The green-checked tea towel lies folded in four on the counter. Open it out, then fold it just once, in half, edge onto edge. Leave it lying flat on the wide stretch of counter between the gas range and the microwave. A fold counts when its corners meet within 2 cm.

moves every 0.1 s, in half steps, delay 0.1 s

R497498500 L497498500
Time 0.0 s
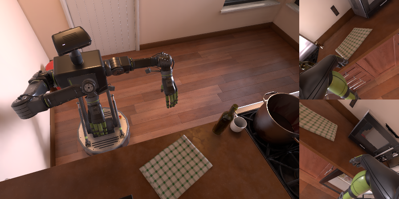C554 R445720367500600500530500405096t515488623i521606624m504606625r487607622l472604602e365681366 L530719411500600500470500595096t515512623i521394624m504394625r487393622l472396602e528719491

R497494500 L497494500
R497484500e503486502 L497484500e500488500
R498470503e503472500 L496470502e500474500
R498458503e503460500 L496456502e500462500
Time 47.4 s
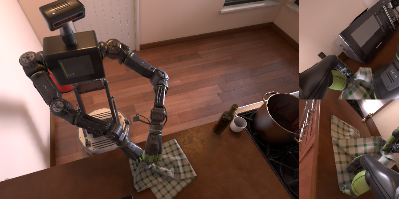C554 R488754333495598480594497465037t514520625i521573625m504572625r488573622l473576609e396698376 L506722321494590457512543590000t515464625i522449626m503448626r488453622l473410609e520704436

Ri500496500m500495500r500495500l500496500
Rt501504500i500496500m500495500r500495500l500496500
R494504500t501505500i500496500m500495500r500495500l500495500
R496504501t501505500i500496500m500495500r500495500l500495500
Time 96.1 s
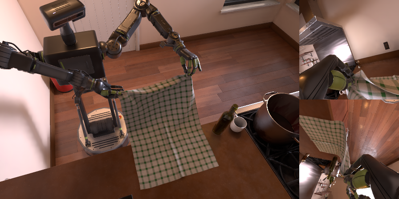C554 R470687391596483478522595521000t514538625i522550626m503547626r487547622l473548609e364621385 L558680424516573433442562553000t515464625i522449626m503448626r488453622l473410609e493647529

L499498496
hold
hold
L499496501
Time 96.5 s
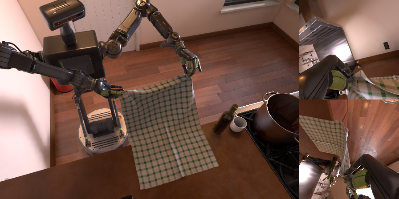C554 R470687391596483478522595521000t514538625i522550626m503547626r487547622l473548609e364621384 L558680423516573433442562553000t515464625i522449626m503448626r488453622l473410609e494647529

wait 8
R499496499 L497496497
R503480486500504497500 L502484484496498496500
R507462473501508493500 L506470469492496494500
R509456466503508492500 L509466460489494494500
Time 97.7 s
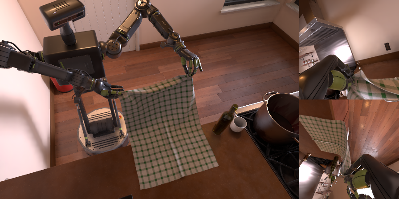C554 R471684389595481476524595521000t514538625i522550626m503547626r487547622l473548609e363621385 L559677421518571432442564551000t515464625i522449626m503448626r488453622l473410609e495648528

R509456463504508490500 L512470458489494494500
R510458462504508490500 L512470455489496494500
R510460462504510490500 L512470455490494493500
R512460461504510490500 L512474452489494491500
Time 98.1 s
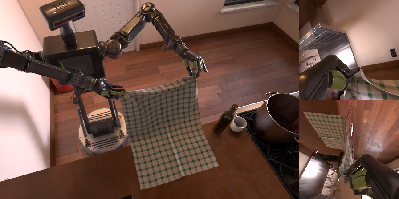C554 R473675381592476469532592522000t514538625i522550626m503547626r487547622l473548609e360620385 L562671411523564427443570544000t515464625i522449626m503448626r488453622l473410609e502653525

R512462458506510489500 L513478451489494491500
R515468455507510490500 L515480449489494494500
R515470452507512490500 L516482445489492494500
R516476448507512490500 L516484439492492494500
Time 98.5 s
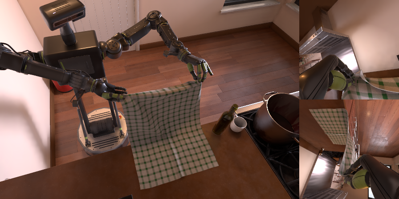C554 R477667371587471461540589524000t514538625i522550626m503547626r487547622l473548609e359621383 L566667400530557424445576535000t515464625i522449626m503448626r488453622l473410609e512661518

R518482444509512492500 L516488437494492494500
R519492442510512490500 L516494434496492496500
R520502441513512490500 L516502431497490497500
R523518435516512493500 L519518428499488499500
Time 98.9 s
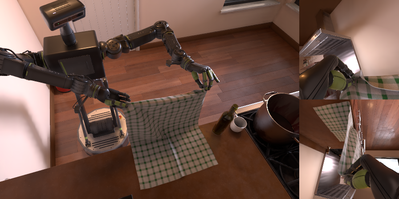C554 R481665358581468450548584526000t514538625i522550626m503547626r487547622l473548609e362625380 L571665386536553423445579529000t515464625i522449626m503448626r488453622l473410609e522669505

R523534432521512496500 L522536425501488499500
R522550431526512495500 L523552424503490500500
R522560431528512495500 L522562425503492500500
R522564428528512495500 L521564427503494500500
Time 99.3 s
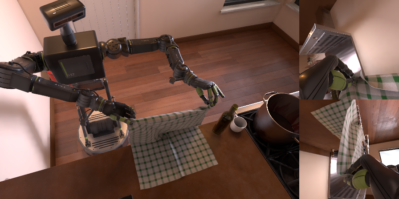C554 R487674342575475438554576535000t514538625i522550626m503548626r487547622l473548609e368635373 L577675369542554427443578526000t515464625i522449626m503448626r488453622l473410609e529679487

R522564431527512496500t501511497i499495498m501497498 L519562428504496499500
R522564431525512497500t501512497 L519562428509498497500
R522564431524512496500t501513496i499494498 L521564430514498497500
R519568437526510495500m500496498 L518566435517498497500
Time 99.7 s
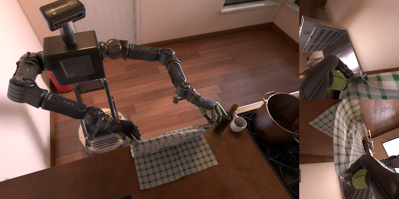C554 R493689325568487428560567544000t514540625i522551626m504548626r487547622l473548609e376649368 L582690352544558432443577529000t515464625i522449626m503448626r488453622l473410609e530690469

R516572448525510497500t502514495i499492497 L512568444518498496500
R509574469524510499500 L505570465518500496500
R502572490524508502500 L499568487518504496500
R494574508524506504500t501512496i499493498 L497572508520512495500
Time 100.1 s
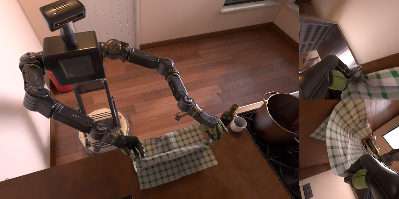C554 R496706315562501422564557552000t514540625i522550626m503548626r487547622l473548609e384663367 L585707342545566440445573540000t515464625i522449626m503448626r488453622l473410609e528696455

R491574520523506506500t501511497i499494498 L494572520520518495500
R490574527524506507500t501508498i499495499m501497499 L493570527520522497500
R487568530521506507500 L490562530518522499500
R486556531518504507500m501497498 L490554532516518502500
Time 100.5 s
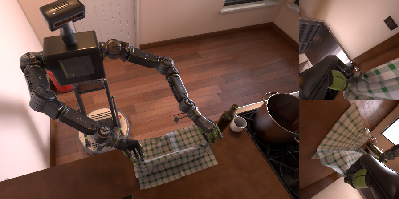C554 R495723319558517421564550558000t514539625i521550626m503548626r487547622l473548609e388668369 L584723346539574445454568557000t515464625i522449626m503448626r488453622l473410609e528698458

R487548532517504506500 L487546532511512503500
R487542535514504506500 L487538535510508504500
R483540539513504507500 L485534537510508504500
R483532542511504506500 L485528539508506503500
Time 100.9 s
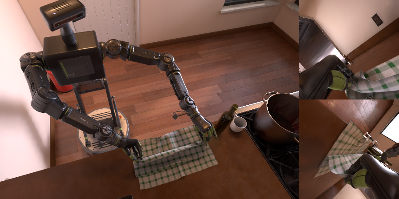C554 R493735326555529422564546562000t514539626i521550626m504549626r487547622l473548609e389670369 L582733353533579449458561567000t515464625i522449626m503448626r488453622l473410609e529696464

R484528541511504506500e500504500 L484528541508504503500
R484524541510504504500 L485524539507504504500
R484522541510502504500 L485522539506504503500
R484520541507502504500 L485518539506504503500
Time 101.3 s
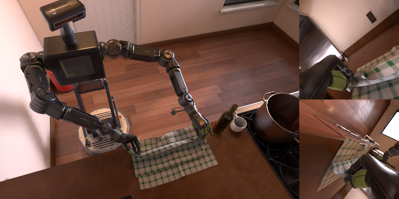C554 R490742335551538423564544564000t514539626i521550626m504549626r487547622l473548609e388670368 L580740362529583452459556572000t515464625i522449626m503448626r488453622l473410609e530694470

R485516539507504504500e494512494 L484514538504502504500
R487514541507502504500 L485512537504500504500
R485512539504502504500e490520493 L485510537503500503500
R484514538504502504500 L485512537503502503500
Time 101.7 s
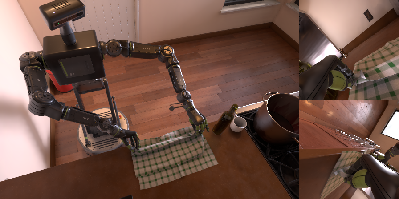C554 R487746343549543424563543565000t514539626i521550626m504548626r487547622l473548609e386672367 L577743369527585455458553574000t515464625i522449626m503448626r488453622l473410609e530691477

R484508535e486524491 L487508535503500503500
R491502523501500501500 L491500523
L494500508501500501500
R499498501
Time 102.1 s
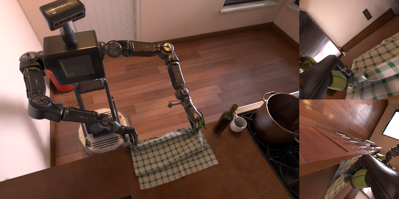C554 R485748349547546425563543565000t514539626i521550626m504548626r487547622l473548609e382677365 L575745375525586456457551575000t515464625i522449626m503448626r488453622l473410609e529690482

hold
hold
hold
R496496504 L496496504
L497496506
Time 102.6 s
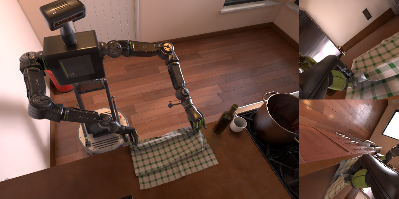C554 R485748349547546425563543565000t514539626i521550626m504548626r487547622l473548609e382677365 L575745375525586456457550575000t515464625i522449626m503448626r488453622l473410609e529689482

hold
hold
hold
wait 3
R497500503 L497500503
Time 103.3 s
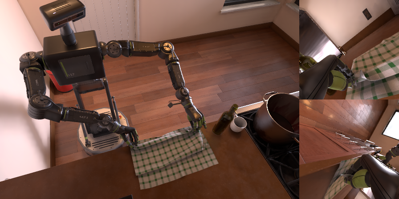C554 R485748349547546425563542565000t514539626i521550626m504548626r487547622l473548609e382677365 L575745375525586456457550575000t515464625i522449626m503448626r488453622l473410609e529689482

R496504504e499516499 L496504504
R496508504 L494506506
R496508504 L494506506
R496508504e497524500 L497506506
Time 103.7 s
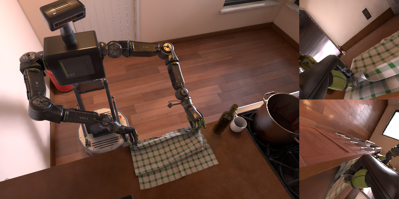C554 R485749349547546425563542565000t514539626i521550626m504548626r487547622l473548609e382679364 L575747376525586456457550575000t515464625i522449626m503448626r488453622l473410609e529690482

R494508506 L497508506
R496508504e497524500 L497510506
R497508503 L496510504
R497510503e499524501 L496508504
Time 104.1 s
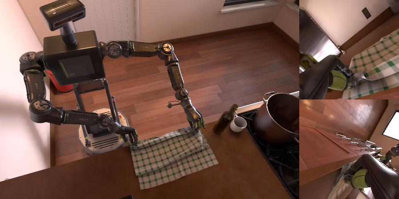C554 R485752350547546425563542565000t514539626i521550626m504548626r487547622l473548609e380684364 L575749377525586456457550575000t515464625i522449626m503448626r488453622l473410609e529691483

R497508503 L497506503e500504494
R497510503e500522503 L496510501
R497498500t501509497e504500501 L499496501
Rt501510497
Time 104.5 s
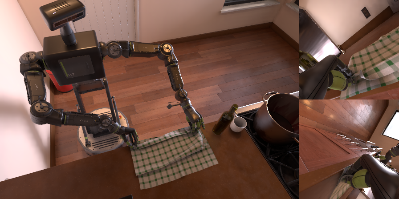C554 R485753350547546425563542565000t514539626i521549625m504548626r487547622l473548609e379688364 L574751377525586456457550575000t515464625i522449626m503448626r488453622l473410609e529692482

L499492501
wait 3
Rt501509498
L496498501
L497500500
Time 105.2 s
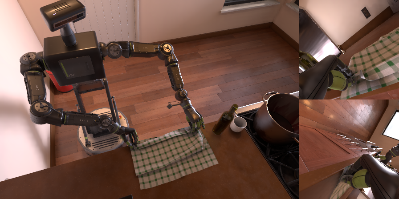C554 R485753350547546425563542565000t514539626i521550625m504548626r487547622l473548609e380687364 L575751377525586456457550575000t515464625i522449626m503448626r488453622l473410609e529692482

Rt501509497
Rt501510496i499495498m500496498 L497500503
Rt502511496 L497500503
Rt501509498i500496499m500497499
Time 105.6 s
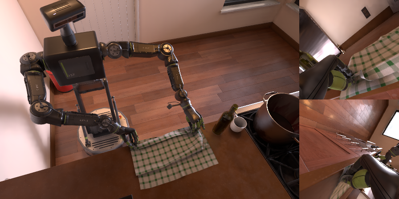C554 R485753350547546425563542565000t514538625i521549625m504548626r487547622l473548609e380687364 L574751377525586456457550575000t515464625i522449626m503448626r488453622l473410609e529692482

L499498501
R497500500
R499500496t502510496 L499500496
R500500489t502511496i499495498m501496498 L500500489
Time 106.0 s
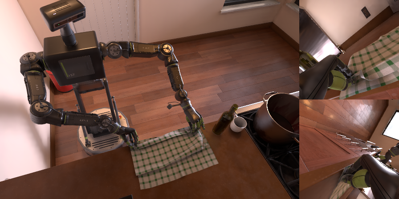C554 R485753350547546425563542565000t514539626i522550626m503548626r487547622l473548609e380687364 L575751377525586456457550575000t515464625i522449626m503448626r488453622l473410609e529692482

R503500483t502512496i499494498 L503500483500498500500
R503500480499500499500t502513496 L504500482
R503498480t502514496i499494498 L504500479500496500500
R504498476499502499500i499494498m500496498 L504498476
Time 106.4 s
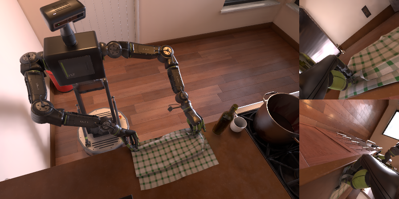C554 R486753346548545425563542565000t514538625i521549625m504548626r487547622l473548609e381687364 L576752373525586456456550574000t515464625i522449626m503448626r488453622l473410609e529694479

R507500473t502513496 L506500472500496500500
R507500470499500499500t502510497i500496498m500497498 L509500469500496500500
R507498468497500497500t502511496 L509498466499496499500
R509500463t502512496i499495498 L509498463499496499500
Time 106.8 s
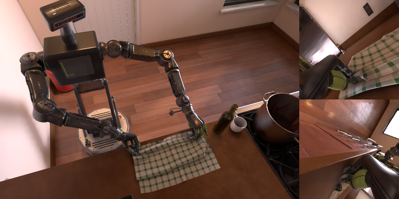C554 R488753340548544424564542564000t514539625i521550625m503548626r487547622l473548609e384685365 L578752366526586457454550573000t515464625i522449626m503448626r488453622l473410609e529696473

R510500462499500499500t502513496i499494498m501496498 L509498460500494500500
R509500463t502514496i499493498 L510498459500494500500
R509498463497500497500 L512498461501494499500
R510496462500502494500 L510498462
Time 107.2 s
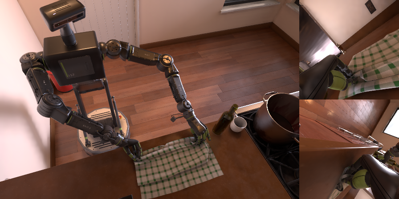C554 R491753332548543423564542564000t514539625i521549625m504548626r487547622l473548609e391681369 L580752358528586458451550571000t515464625i522449626m503448626r488453622l473410609e529699464

R510496465500500497500t502515495 L507498465500496500500
R509498469497498500500 L507498468499496499500
R503504469t502512496i499496498 L507498470499496499500
R503498472499500501500t502511497m501497499 L505498473500496500500
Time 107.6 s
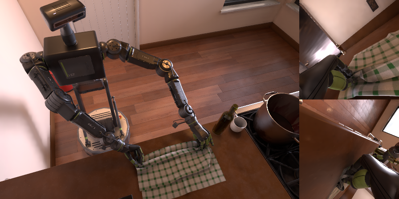C554 R494753324549540423565542563000t514538625i521549625m504548626r487547622l473548609e398680375 L583752350529586459449550570000t515464625i522449626m503448626r488453622l473410609e527699454

R503500477t501509497i500497499 L504498476500496500500
R503498480499500499500 L506498480
R502498484 L503498483499498499500
R500498489499500499500t502511497 L503498486
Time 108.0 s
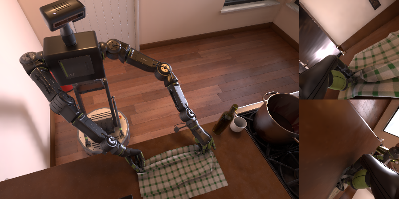C554 R495753318549539422565542563000t514537625i521549625m504548626r487547622l473548609e400688377 L585752345530586460448550569000t515464625i522449626m503448626r488453622l473410609e525700447

R497498491 L500498492500498500500
Rt501510498
R494498503t501511497i499497499
Rt502512496i499496498m500497498
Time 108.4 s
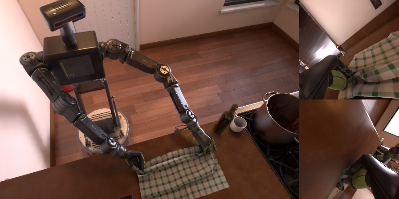C554 R496753316550539422565542563000t514538626i521549625m504548626r487547622l473548609e401692379 L585752343530586460447550568000t515464625i522449626m503448626r488453622l473410609e524700443

Rt502513496
Rt502513496i500494498m500496498
Rt502514496
hold
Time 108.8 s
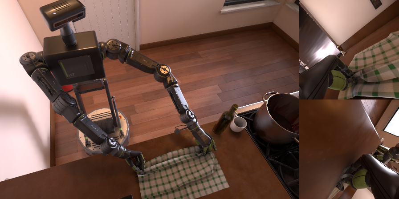C554 R496753317550539422565542563000t514538625i521549625m504548626r487547622l473548609e401692379 L585752343530586460447550568000t515464625i522449626m503448626r488453622l473410609e524700443

Rt502515495i499494498
R494496506 L496494504
R493478510494498500500 L493476510497500497500
R491454514489494497500 L490456518496502496500
R487440521489492497500t502512496i499495498 L487448527496504496500
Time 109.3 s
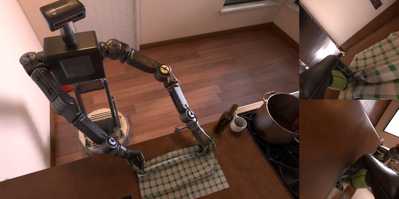C554 R496752317550538422565543563000t514538625i521549625m504548626r487547622l473548609e400689377 L585750343531586459447551568000t515464625i522449626m503448626r488453622l473410609e525700446

R484442530489492497500t501509498i499497499m500497499 L486444531496504496500
R484444535492492497500 L484446538494504497500
R483444539493494496500 L483446545494506497500
R481444549494494494500 L481446555494508497500
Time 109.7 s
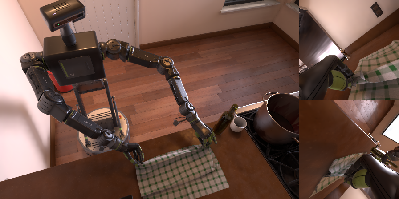C554 R493740323555530422562547563000t514538626i521550626m504548626r487547622l473548609e392674370 L583739350532584456451555568000t515464625i522449626m503448626r488453622l473410609e529695458

R478444561494494494500t502509497 L478444566494508497500
R475442566494494494500e461456488 L475442572494508497500
R474444570496494493500e458470485 L472440575494508497500
R472446572497494494500e456482484 L471444576497508497500
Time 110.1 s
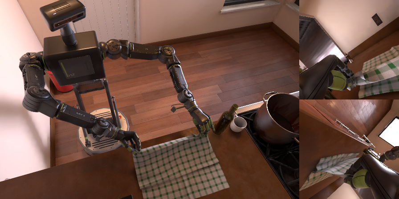C554 R490727335560524424561547563000t514538626i521550626m503548626r487547622l473548609e382663366 L579727363532581450456559568000t515464625i522449626m503448626r488453622l473410609e530688475

R472446569497494494500t502511497i500495498 L474446573497508497500
R474446565497494494500t502512496m501496498 L475446569496506499500
R478442563497494494500t502513496i499494498 L477444568496504499500
R477438568499494496500t501509497i499496498m501497498 L477442570497504500500
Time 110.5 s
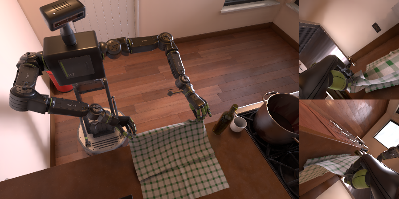C554 R484716350564520426561546565000t514539625i522550625m504548626r487547622l473548609e372658364 L574715378531578446461562568000t515464625i522449626m503448626r488453622l473410609e528678492

R475436569499494496500m500497498 L477440570497504500500
R478440563497494497500 L478444563497504500500
R481450552497494497500 L481452552499504499500
R487466532 L487468535
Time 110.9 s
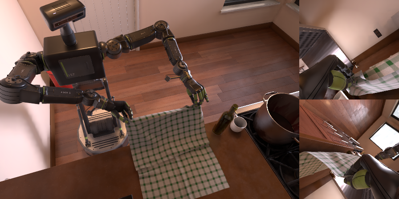C554 R480703365568517429559545567000t514538625i521549625m504548626r487547622l473548609e368648366 L569703393530577444463564567000t515464625i522449626m503448626r488453622l473410609e521668507

R494482511497498497500 L493480513
R504492482497500497500 L504492482500500500500
R513496453496504499500 L513496453500498500500
R521500432496506499500 L519498431500496500500e536528442
